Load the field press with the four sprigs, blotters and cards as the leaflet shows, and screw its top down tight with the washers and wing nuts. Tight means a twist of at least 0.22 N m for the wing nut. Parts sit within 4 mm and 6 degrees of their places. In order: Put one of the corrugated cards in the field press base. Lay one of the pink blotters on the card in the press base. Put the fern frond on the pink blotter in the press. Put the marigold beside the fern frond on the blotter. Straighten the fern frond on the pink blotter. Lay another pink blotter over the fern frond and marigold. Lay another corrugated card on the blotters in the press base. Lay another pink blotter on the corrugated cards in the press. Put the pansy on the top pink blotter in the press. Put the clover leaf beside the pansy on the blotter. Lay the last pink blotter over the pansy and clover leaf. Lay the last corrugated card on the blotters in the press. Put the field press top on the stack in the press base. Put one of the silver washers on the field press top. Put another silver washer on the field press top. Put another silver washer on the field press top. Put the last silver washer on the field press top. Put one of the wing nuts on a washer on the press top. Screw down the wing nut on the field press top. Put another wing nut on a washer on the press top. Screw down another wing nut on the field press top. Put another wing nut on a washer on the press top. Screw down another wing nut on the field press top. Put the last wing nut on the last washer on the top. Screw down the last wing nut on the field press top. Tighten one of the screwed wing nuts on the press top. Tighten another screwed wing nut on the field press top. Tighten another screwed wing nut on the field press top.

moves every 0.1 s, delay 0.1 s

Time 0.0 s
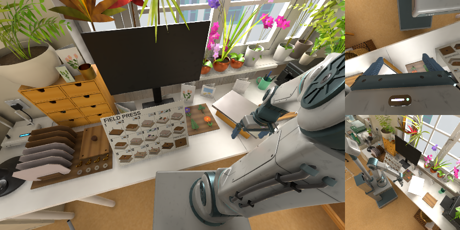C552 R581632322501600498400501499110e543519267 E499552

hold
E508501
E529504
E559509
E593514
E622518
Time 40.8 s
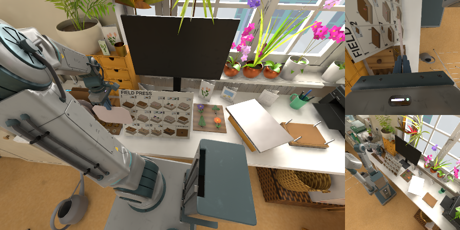C553 R422629359502600500490500400003e442524289 E420553

B469500500
B461500500
B454500500
B447500500
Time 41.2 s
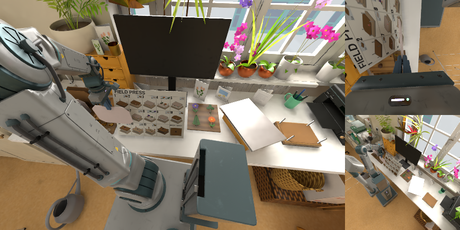C553 R422629360502600500490500400003e442524289 E420553

B440500500
B435500500
B431500500
B429500500
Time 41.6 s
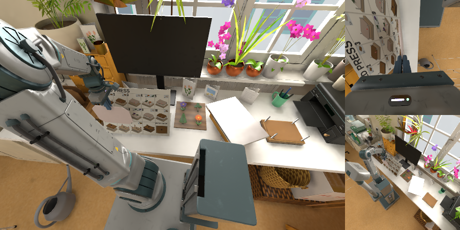C553 R422629360502600500490500400003e442524289 E420553

B427500501
B426500501
B426500500
B428500500
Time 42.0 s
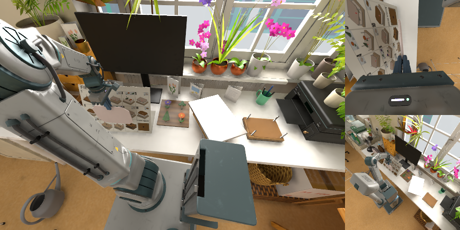C553 R422629360502600500490500400003e442524289 E420553

B431500500
B435500500
B440500500
B446500500
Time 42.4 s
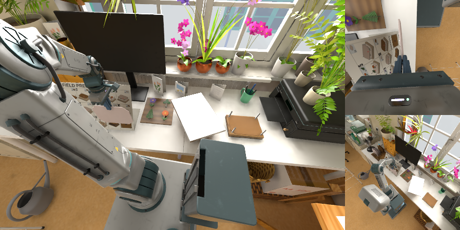C553 R422629360502600500490500400003e442524289 E420553

B453500500
B460500500
B469500500
B478500500
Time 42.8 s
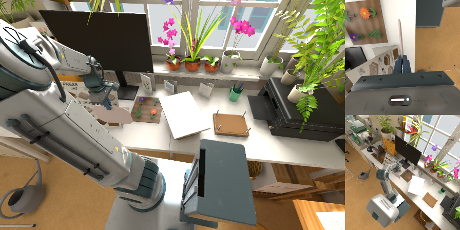C553 R422629360502600500490500400003e442524289 E420553

B487500500
hold
hold
hold
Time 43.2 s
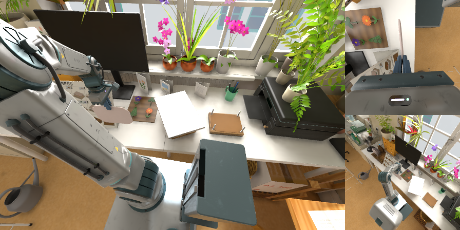C553 R422629360502600500490500400003e442524289 E420553

hold
hold
R510496507501506500500
R523491515503512500500
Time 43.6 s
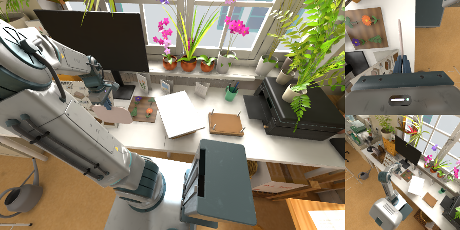C553 R422629360502600500490500400003e442524289 E420553

R541486523505520500500
R555483527507527501500
R562483530508531501500
R564485530509533502500e511498503
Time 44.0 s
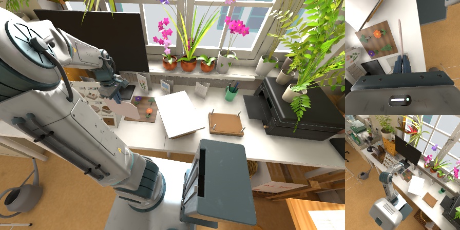C553 R437624368502600506464506407003e448523289 E420553

R565488527509534503500e508499505
R567490523509534504500e508499507
R569493520509534505500e508500509
R568496517510535506500e506501512
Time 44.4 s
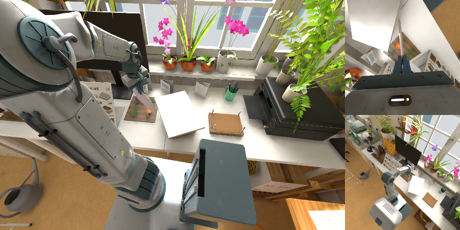C553 R463619378503598517425513435003e452522291 E420553

R567499514510534508500e507502515
R568501511510533509500
R570502508510533510500
R570502506510533510500
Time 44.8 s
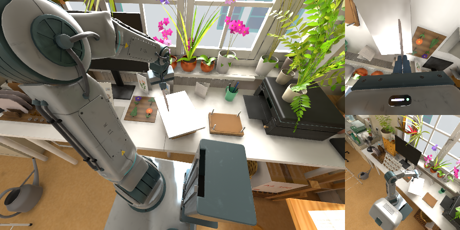C553 R491619384503596529402509481003e456523298 E420553

R568501505510533511500
R566502504510532513500e517508529
R565505500510532514500e520510531
R565509496511531515500e525511531
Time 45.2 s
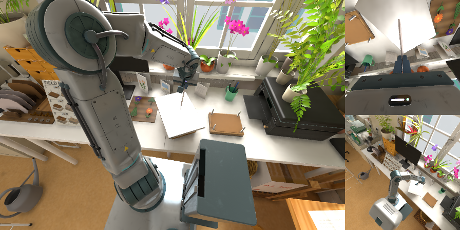C553 R519620387503591540404491528003e462525308 E420553

R565511490511531516500
R564513485511530516500
R562515479510530517500
R560517475511529519500
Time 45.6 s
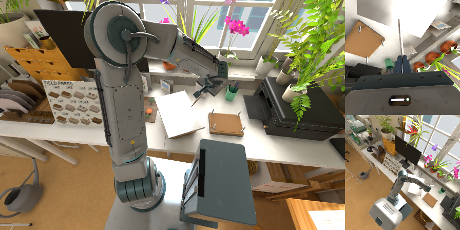C553 R545624384504585552430465562003e475530321 E420553

R559518472511528520500
R558520469511527520500
R553523469512525520500
R547528471514522519500
